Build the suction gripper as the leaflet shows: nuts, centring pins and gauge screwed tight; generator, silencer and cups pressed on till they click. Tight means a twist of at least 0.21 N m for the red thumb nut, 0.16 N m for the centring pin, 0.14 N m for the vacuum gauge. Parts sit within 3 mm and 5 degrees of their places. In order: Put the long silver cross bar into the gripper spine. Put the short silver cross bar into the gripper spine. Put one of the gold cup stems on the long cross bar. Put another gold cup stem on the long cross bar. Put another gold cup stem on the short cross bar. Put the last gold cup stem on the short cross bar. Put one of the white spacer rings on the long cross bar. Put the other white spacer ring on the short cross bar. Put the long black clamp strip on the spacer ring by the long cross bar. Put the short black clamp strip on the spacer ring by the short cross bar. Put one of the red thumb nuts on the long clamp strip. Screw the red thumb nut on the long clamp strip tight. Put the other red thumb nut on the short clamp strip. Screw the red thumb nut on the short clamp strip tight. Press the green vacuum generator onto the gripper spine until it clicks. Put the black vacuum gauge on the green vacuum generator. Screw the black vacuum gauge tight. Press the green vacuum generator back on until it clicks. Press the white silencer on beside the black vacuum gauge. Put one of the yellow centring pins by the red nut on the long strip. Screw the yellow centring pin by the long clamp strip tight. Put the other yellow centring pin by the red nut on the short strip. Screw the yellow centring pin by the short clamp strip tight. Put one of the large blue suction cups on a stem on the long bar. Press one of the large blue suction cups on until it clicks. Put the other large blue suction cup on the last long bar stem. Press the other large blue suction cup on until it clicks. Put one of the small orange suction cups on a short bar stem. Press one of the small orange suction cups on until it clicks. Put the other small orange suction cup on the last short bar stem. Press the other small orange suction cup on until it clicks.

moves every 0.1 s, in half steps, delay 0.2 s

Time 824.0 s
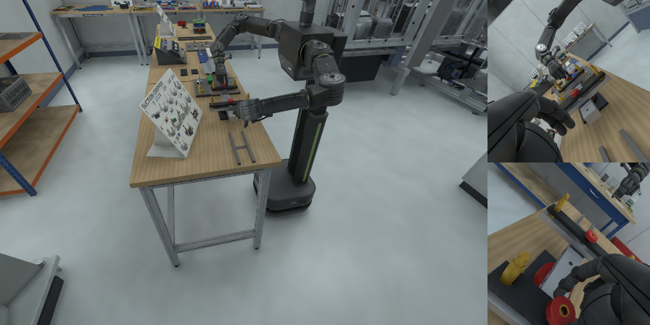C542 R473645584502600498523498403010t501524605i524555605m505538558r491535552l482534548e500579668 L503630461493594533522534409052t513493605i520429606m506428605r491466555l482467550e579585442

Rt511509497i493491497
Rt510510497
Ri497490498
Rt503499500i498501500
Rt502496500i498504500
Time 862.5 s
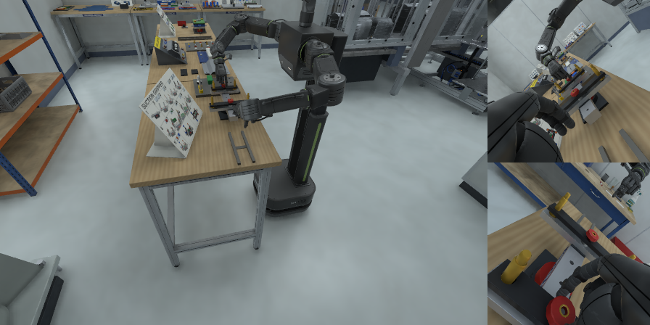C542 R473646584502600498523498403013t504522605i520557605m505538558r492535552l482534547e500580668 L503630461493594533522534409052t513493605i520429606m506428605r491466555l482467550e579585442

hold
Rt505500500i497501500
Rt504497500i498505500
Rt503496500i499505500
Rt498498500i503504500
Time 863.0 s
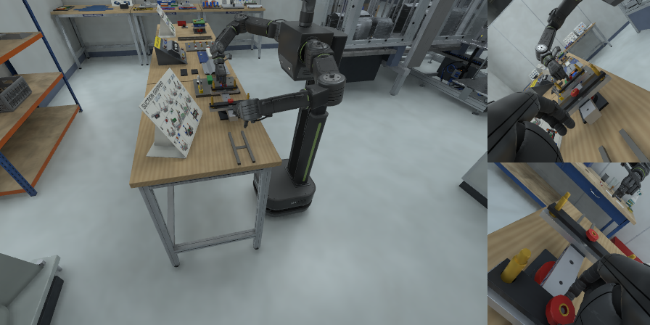C542 R473646584502600498523498403018t512518605i512560606m505538558r492535552l482534547e500580668 L503630461493594533522534409052t513493605i520429606m506428605r491466555l482467550e579585442

Rt489501500i510500500
Rt483505500i516495500
Rt484508499i515492500
Rt492509498i508491499
Rt502511500i500490499
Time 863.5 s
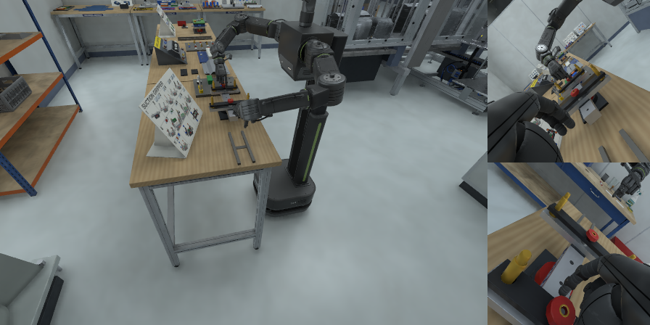C542 R473646584502600498523498403016t498519605i527559606m505538558r492535552l482534547e500580668 L503630461493594533522534409052t513493605i520429606m506428605r491466555l482467550e579585442

Rt508512500i494489498
Rt510508501i494491498
Rt509506501i494493498
Rt510505500i494493497
Rt510505499i493494497
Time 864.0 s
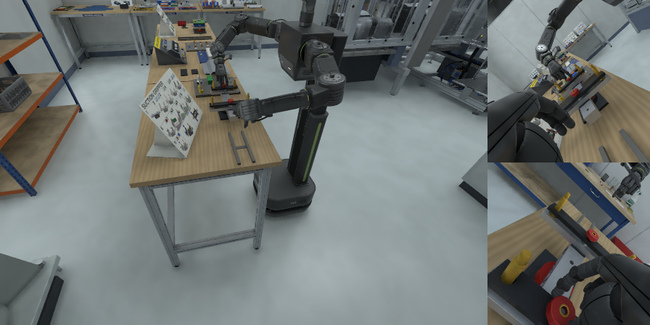C542 R473646584502600498523498403006t498527605i527553606m505538558r492535552l482534547e500580668 L503630461493594533522534409052t513493605i520429606m506428605r491466555l482467550e579585442

Rt511506499i492494497
Rt513506498i492493497
Rt513507498i492493497
Rt513508498i493492498
Rt512510498
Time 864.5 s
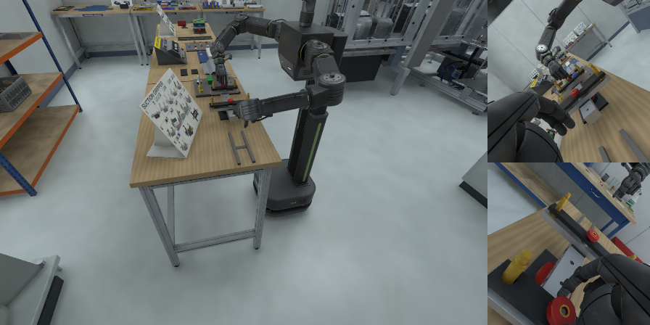C542 R473646584502600499523498403013t504522605i519557605m505538558r492535552l482534547e500580668 L503630461493594533522534409052t513493605i520429606m506428605r491466555l482467550e579585442

Rt508510498i497491498
Rt507506499i499495499
Rt506498500i498502500
Rt506495500i498506500
hold
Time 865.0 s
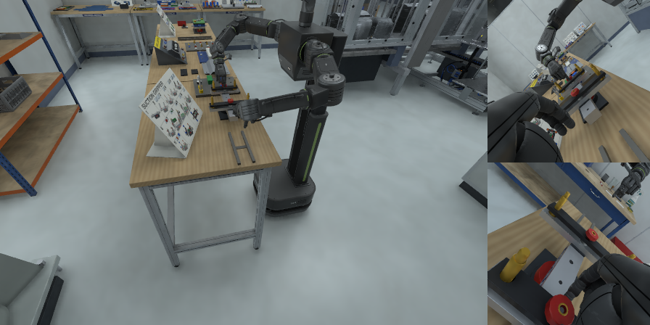C542 R473646584502600498523498403015t509520605i513559605m505538558r492535552l482534547e500580668 L502630461493594533522534409052t513493605i520429606m506428605r491466555l482467550e579585442

hold
Rt500499500i501501500
hold
Rt500499500i500499500
Rt499500500i501500500m500499503r500500502l500499501
Rt499499500m500499504r500499503l500499502
Rl500499502
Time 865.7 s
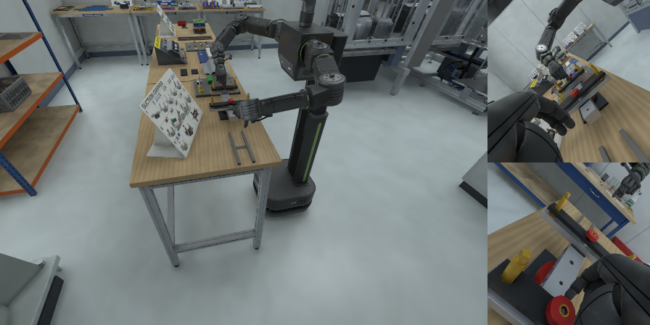C542 R473646584502600498523498403022t513516605i512563605m505537559r492535553l482534548e500580668 L503630461493594533522534409052t513493605i520429606m506428605r491466555l482467550e579585442

R502498501499498502500m500500502
R503494502499496502500
R503490502499494502500
R503484502502492501500
R503482502502490501500
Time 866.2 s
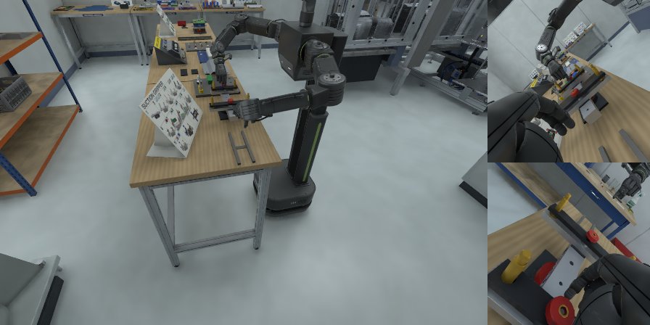C542 R473645584502600498525498403022t512515605i513564605m505537562r492534555l482533549e500580668 L503630461493594533522534409052t513493605i520429606m506428605r491466555l482467550e579585442

R505480504502488501500
R505482504500488503500
R502486504
R500492503500494503500
hold
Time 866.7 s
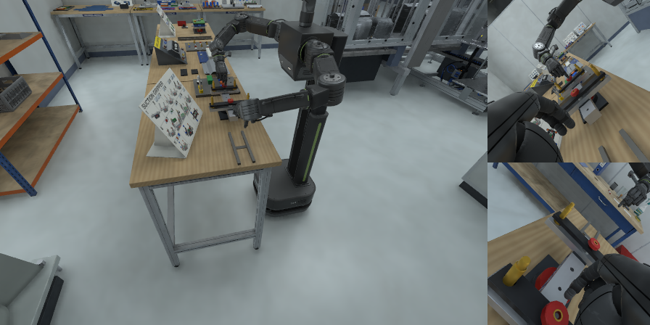C542 R474642585500600499532499405022t512515605i513564605m505537562r492534555l482533549e500578668 L503630461493594533522534409052t513493605i520429606m506428605r491466555l482467550e579585442

R502498501
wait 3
Rt500497501i500504501m500500505
Rt500489501i502512501m499505521
Rt501484500i504521500m499526538
Rt501482499i506520499m500548537
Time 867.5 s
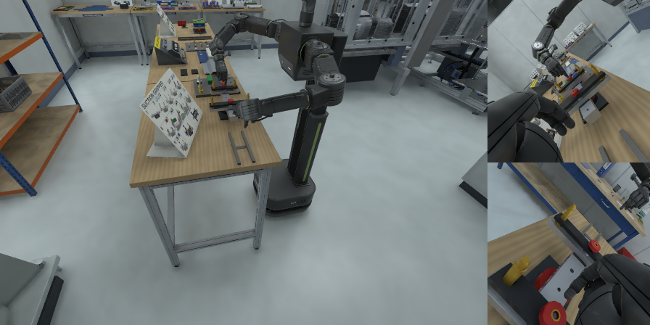C542 R474641585500600499534499406025t512513605i513566606m505536565r492534555l482533549e500578668 L503630461493594533522534409052t513493605i520429606m506428605r491466555l482467550e579585442

Rt501487498i503510498m501548522
Rt500489498i503505499
Rm500513499
hold
Rm500502500
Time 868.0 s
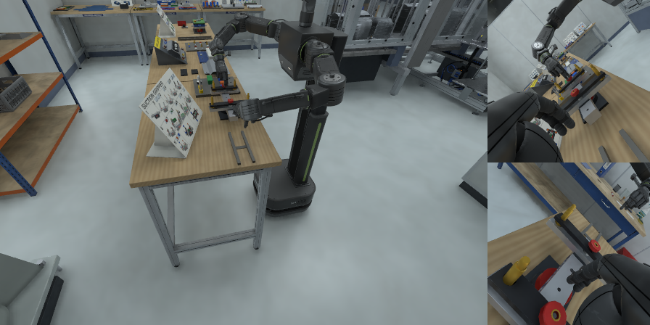C542 R474641585500600499534499406080t513492604i519585606m505587605r492534555l482533549e500578668 L503630461493594533522534409052t513493605i520429606m506428605r491466555l482467550e579585442

Rt500504501i500496500m500494500
R502502501t500510501i500490500m500488500
R502506501t500515501i500490500m500488500
R502512501t500513500m500488500
R503514502t500511500i500493499m500488500
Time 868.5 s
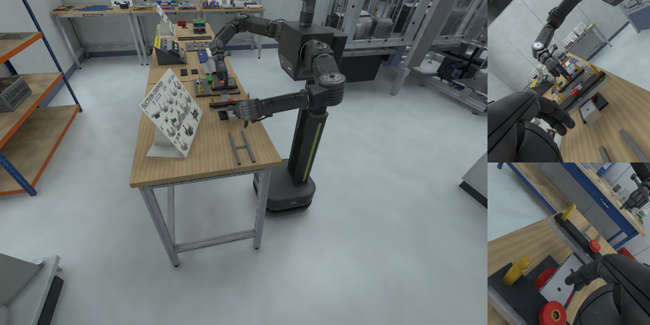C542 R474642585500600499534499406067t513499605i520577606m505579605r492534555l482533549e500579667 L503630461493594533522534409052t513493605i520429606m506428605r491466555l482467550e579585442

R503516502t500501500i500499500m500496500
R503516502t500507500i500496500m500497500r500500499
R502514501t499502500i500499500m500499500r499500500
Rt499504500i500496500m500495500
Rt500503500i500496500m500496500r500500501
